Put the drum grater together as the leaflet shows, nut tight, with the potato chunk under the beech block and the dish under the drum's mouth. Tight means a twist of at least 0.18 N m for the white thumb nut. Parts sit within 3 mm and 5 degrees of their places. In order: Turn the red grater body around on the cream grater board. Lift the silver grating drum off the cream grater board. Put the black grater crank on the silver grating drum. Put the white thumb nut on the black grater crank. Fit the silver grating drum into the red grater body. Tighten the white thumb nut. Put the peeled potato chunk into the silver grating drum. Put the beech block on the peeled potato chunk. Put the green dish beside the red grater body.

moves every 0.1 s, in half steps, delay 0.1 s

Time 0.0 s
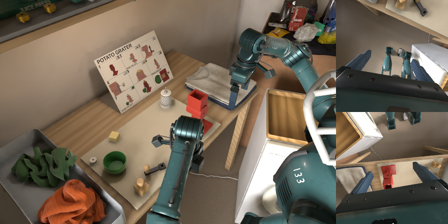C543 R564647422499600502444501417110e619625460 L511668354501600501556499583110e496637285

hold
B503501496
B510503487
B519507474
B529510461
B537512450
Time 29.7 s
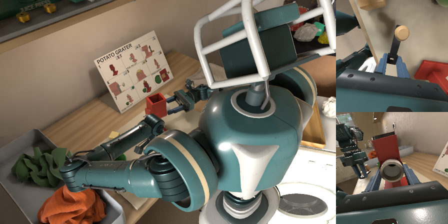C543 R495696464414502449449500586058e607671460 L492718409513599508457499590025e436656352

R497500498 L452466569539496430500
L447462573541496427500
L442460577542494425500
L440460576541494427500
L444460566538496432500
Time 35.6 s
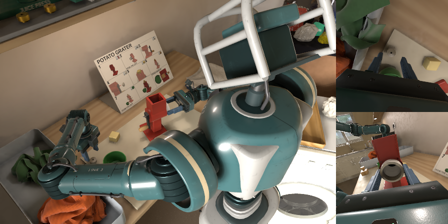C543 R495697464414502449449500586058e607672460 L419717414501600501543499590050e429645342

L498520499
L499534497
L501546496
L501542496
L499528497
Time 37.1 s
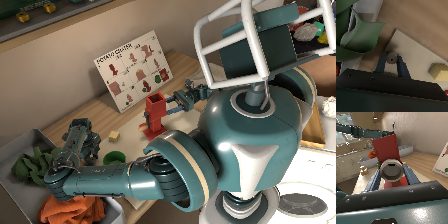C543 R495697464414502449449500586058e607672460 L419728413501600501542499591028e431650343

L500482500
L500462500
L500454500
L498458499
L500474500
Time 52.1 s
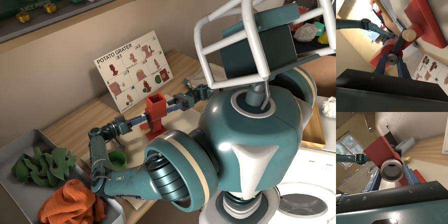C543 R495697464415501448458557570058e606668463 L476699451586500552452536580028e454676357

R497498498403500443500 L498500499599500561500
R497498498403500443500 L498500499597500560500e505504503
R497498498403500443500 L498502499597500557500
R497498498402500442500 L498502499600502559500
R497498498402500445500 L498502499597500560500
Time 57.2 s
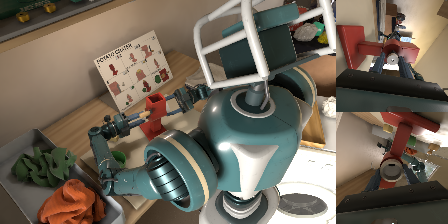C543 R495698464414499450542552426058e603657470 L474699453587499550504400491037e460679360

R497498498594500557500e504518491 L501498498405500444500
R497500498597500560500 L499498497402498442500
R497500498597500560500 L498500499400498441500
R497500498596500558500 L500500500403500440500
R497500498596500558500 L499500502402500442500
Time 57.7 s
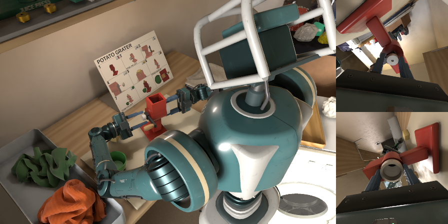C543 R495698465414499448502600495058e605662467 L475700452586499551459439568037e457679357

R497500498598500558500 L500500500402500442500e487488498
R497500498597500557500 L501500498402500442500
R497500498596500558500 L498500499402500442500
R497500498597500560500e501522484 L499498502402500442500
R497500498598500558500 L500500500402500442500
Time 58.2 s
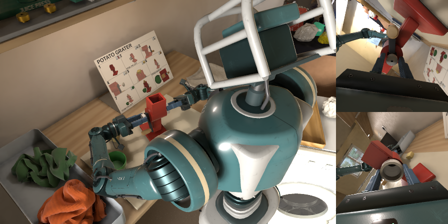C543 R495697464415501448457554572058e606669462 L476699451586500551453543577037e454676357

R497500498598500558500 L498500499402500442500e485488497
R496500499591500555500 L498498499408500447482
R496500499554500534500 L500500500446500466500
R497500498520502513500 L500500500482500488500
hold
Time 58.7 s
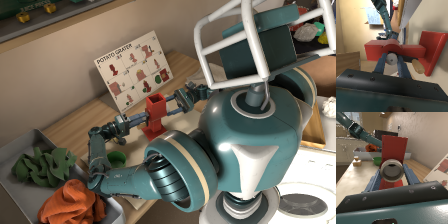C543 R495696464414502449451466580058e606674459 L476697451586501551490598516029e451674357

hold
R496498499
R496498499502500501500
hold
hold
R496500499489502495500 L500502500533500522500
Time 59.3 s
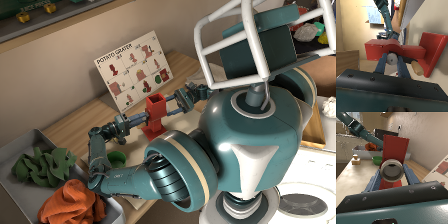C543 R495696464414503449452464580058e606674459 L476697451586501551491598515028e451674357

R496500499476502486500 L500502500568500542500
R496500499471500483500 L500502500579500547500
R496500499472500484500 L500502500579500547500e507504500
R497500498472502484500 L500502500581500549500
R497500498472502484500 L500502500582500547500
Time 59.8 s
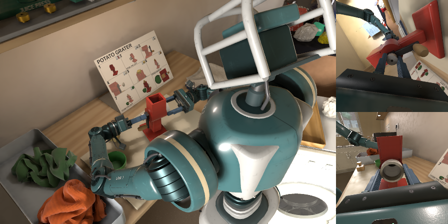C543 R495696464414502448449487585058e606673459 L476698451586501552461567563028e453675357

R497500498483500489500 L500502500578500545500
L498502499576500545500
L498502499576500545500e503504499
L500502500576500545500
L498502499574500544500
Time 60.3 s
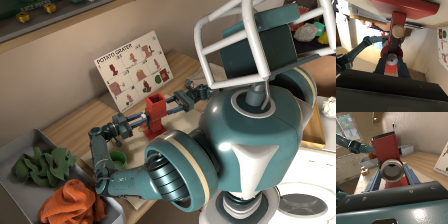C543 R495696464414502448449502586058e606672460 L476699451586499552449486585028e456677357

L498502499571500542500
L498502499554500534500
R498500499 L498500499495500497500
hold
hold
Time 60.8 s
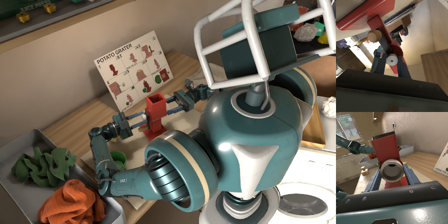C543 R495696464414502448448504586058e606672460 L475700452586499551457443570028e457679358

hold
hold
L498500499498500499514
L498500499498500499509
hold
L500500500498500499500
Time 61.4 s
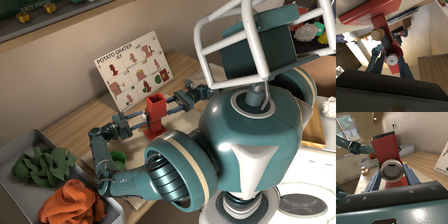C543 R495696464414502448448503586058e606672460 L475700452586499551457444571037e457679358

L500500500498500499513
L492500494
L477500487
L458502477498500506500
L443506470495500516512
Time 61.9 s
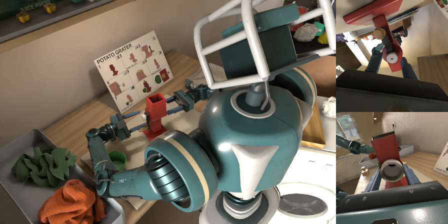C543 R495696464414502448448503586058e606672460 L472700450586499551457445571050e456678357

L445514478485502533500
L449522490477504552500
L457526500474504562500
L458530501470504567500e457446500
L458530501468506570500
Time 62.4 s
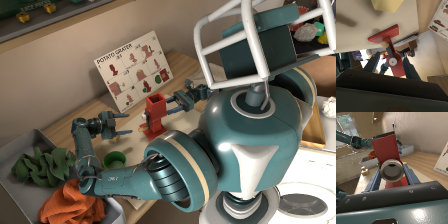C543 R495696464414502448448503586058e606672460 L457705446577545545483446582062e446670354

L457528500468508570500
L454526501468510570500
L452522500466510569500
L455520499466510566500
L458518498467510560500
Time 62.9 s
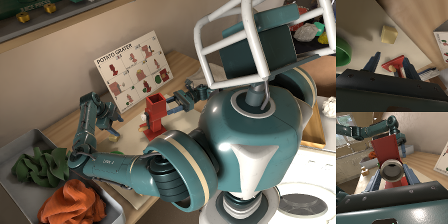C543 R495696464414502448448503586058e606672460 L444711446532593518519476595062e440655362

L465510498474508547500
L475504498483504532500
L487504498492502516500
hold
hold
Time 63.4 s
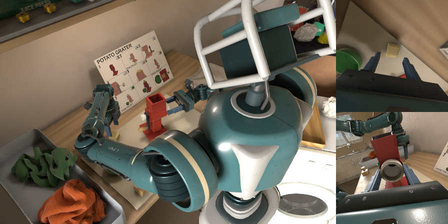C543 R495696464414502448448503586058e606672460 L437713446501600500527500596062e444649372

L500512500
L499526502502502501500
L501538503502504501500
L499544502e510510507
L500536500
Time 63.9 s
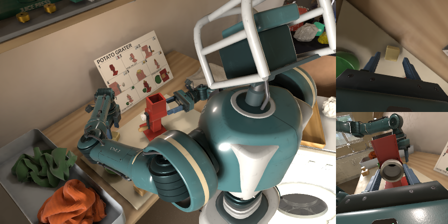C543 R495696464414502448448503586058e606672460 L437720446501600500529499596062e445651373

L500520500503500499500
hold
hold
hold
L500500500500500500464
hold
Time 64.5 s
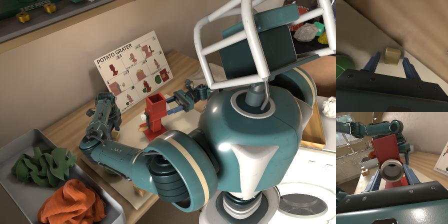C543 R495696464414502448448503586058e606672460 L437724446501600501529498596062e446652373

hold
hold
hold
hold
L498490499
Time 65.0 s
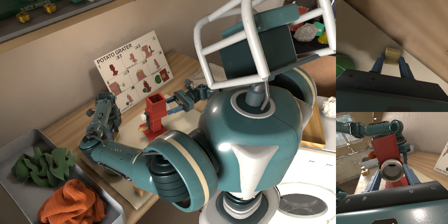C543 R495696464414502448448503586058e606672460 L437724446501600501529498596039e446652373

L498470499
L497456501
L498456499
L501466498
L501484498
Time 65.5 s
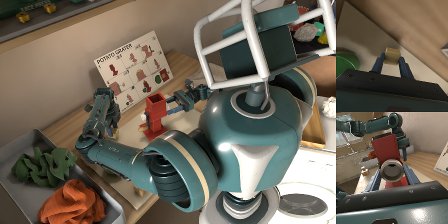C543 R495696464414502448448503586058e606672460 L436716446501600502529498596039e444649372

hold
hold
hold
L509484504500506500500
L522464507500512500500
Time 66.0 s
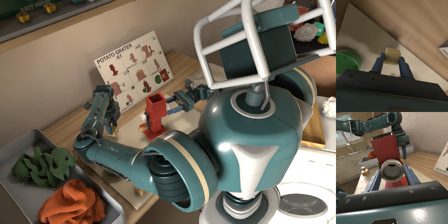C543 R495696464414502448448503586058e606672460 L437713446501600501530499595039e443649372

L544434513500520500500
L563408518500526500500
L573394520498530499500e504452527
L576388519498534499500e510448533
L581390520500534500500e516448537
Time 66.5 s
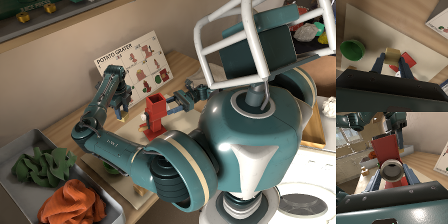C543 R495696464414502448448503586058e606672460 L452691451501600501551499586039e443641375

L583396519500534500500e525448543
L584410522498536499500
L588424527500540500500
L589462525500540500500
L584498522500536500500
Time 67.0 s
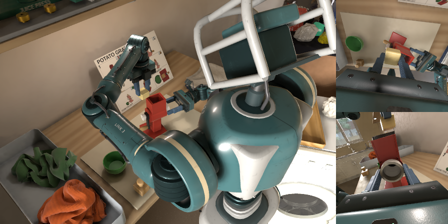C543 R495696464414502448448503586058e606672460 L476666457501600501578499562039e451628387

L555516515500524500500
L526516508500512500500
L508510503501504498500
hold
hold
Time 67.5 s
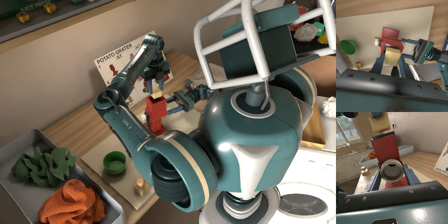C543 R495696464414502448448503586058e606672460 L487669460501600500587499549039e458628392

hold
L498506499
L498514496
L498526496
L499536497
L500532500
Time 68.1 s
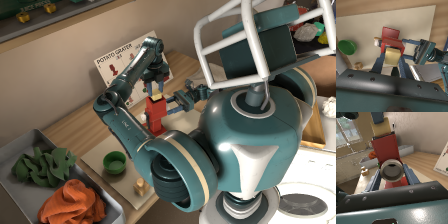C543 R495696464414502448448503586058e606672460 L486672460501600500587499549039e457630392

L499522502
L500512500
hold
L500500500
hold
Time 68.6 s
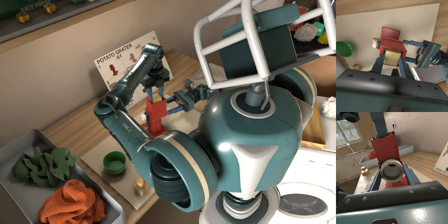C543 R495696464414502448448502586058e606672460 L486677460501600500587499549039e457633391

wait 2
L500498500499500497515
L500500500499500497509
L500500500500500500500
hold
L499496494500500500506
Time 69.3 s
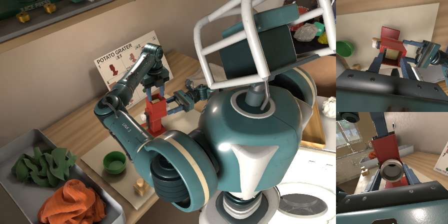C543 R495696464414502448448502586058e606672460 L486677460502600500587498549048e457633391

L497490486500502500500e487492491
L493486467500508500500e471492478
L489488437500516500500
L485498411500524500500
L481514391500530500500
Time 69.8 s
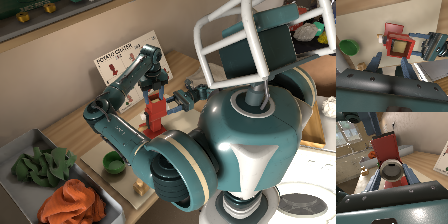C543 R495696464414502448448502586058e606672460 L485675450502600501591498542054e451633386

L480532381500530500500
L481546380498530499503
L482558382497530501500
L485564382497530501495
L485568382498530499500e469522395
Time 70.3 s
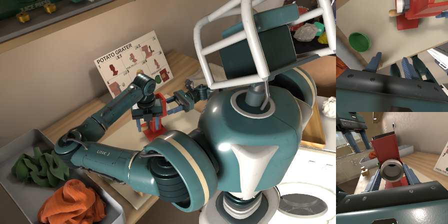C543 R495696464414502448449502586058e606672460 L480686418501600501599499514056e435641362

L485570385498528499500
L484566391500528500500
L484560398500528500500
L486550416498522499500
L490534446500514500500
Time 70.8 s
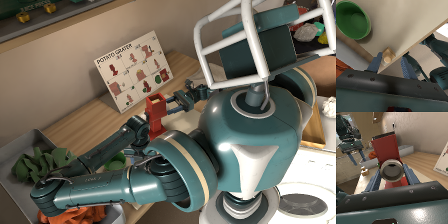C543 R495696464414502449449502586058e606672460 L476704388502600500599498487052e428646331

L494518470499508502500
L497506486
hold
hold
hold
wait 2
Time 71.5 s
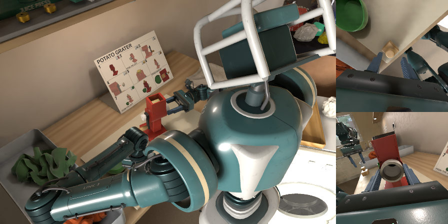C543 R495696464414502448449502586058e606672460 L475707382501600500598499482052e429646322

L497502501
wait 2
L500500500
hold
L500502500
L498512499
L497524501500502500500
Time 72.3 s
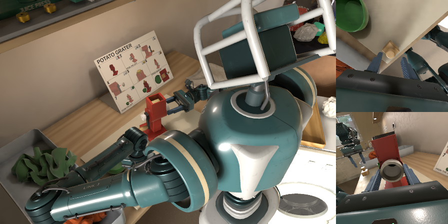C543 R495696464414502448449502586058e606672460 L474708383501600500598499482052e429646322

L496538499
L495546497500502500500
L497536498
L498520499
L500508500
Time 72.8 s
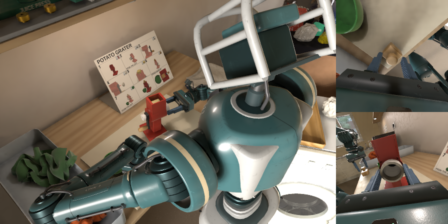C543 R495696464414502448449502586058e606672460 L473718382501600499598499481052e430649321

hold
hold
L500500500500500500463
hold
hold
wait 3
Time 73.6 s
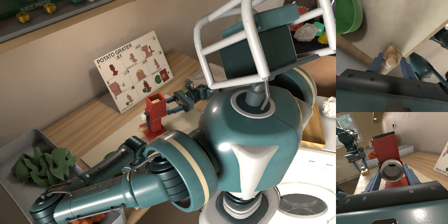C543 R495696464414502448449502586058e606672460 L473718382501600500598499481043e430650321

hold
hold
L498496499
L498480499
L500464500
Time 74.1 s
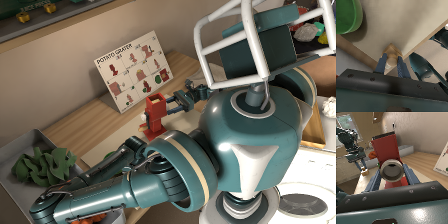C543 R495696464414502448449502586058e606672460 L473717382501600499598499481028e430649321

L499456502
L497458501e491478499
L498474499e494482501
hold
L500500500
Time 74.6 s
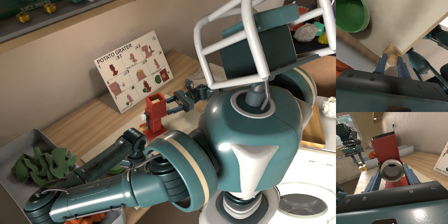C543 R495696464414502448449502586058e606672460 L473708382501600500598499481028e428645321

hold
L501498503
L502486516501494498500
L506470535502484497500
L511448563502472494500
